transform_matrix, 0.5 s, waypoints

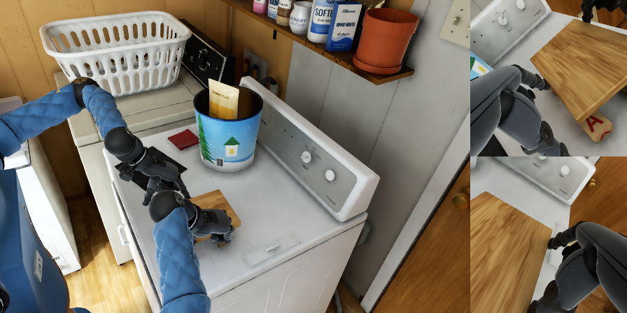R 533 -141 91, 2 9 -100, 99 -12 1, 65, tips 18 -9 122, 29 101 125, 6 44 75, -13 40 67. L 479 41 91, -8 -6 -100, -98 19 6, 72, tips 17 13 122, 29 -106 123, 6 -44 75, -13 -40 67. Camera 312 -605 782, 40 66 -64, 87 -49 3
right matrix: 0.124 0.992 0.019 0.533 0.988 -0.125 0.090 -0.141 0.091 0.008 -0.996 0.091; gripper: 0.065; thumb: 0.018 -0.009 0.122; index: 0.029 0.101 0.125; middle: 0.006 0.044 0.075; ring: -0.013 0.040 0.067
left matrix: -0.188 -0.979 -0.076 0.479 -0.979 0.192 -0.061 0.041 0.074 0.063 -0.995 0.091; gripper: 0.072; thumb: 0.017 0.013 0.122; index: 0.029 -0.106 0.123; middle: 0.006 -0.044 0.075; ring: -0.013 -0.040 0.067

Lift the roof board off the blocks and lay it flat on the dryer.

right matrix: 0.100 0.995 0.018 0.632 0.990 -0.101 0.099 -0.128 0.101 0.008 -0.995 0.101; gripper: 0.061; thumb: 0.030 -0.006 0.123; index: 0.029 0.102 0.124
left matrix: -0.257 -0.964 -0.067 0.563 -0.962 0.262 -0.082 0.028 0.096 0.043 -0.994 0.101; gripper: 0.077; index: 0.030 -0.119 0.117
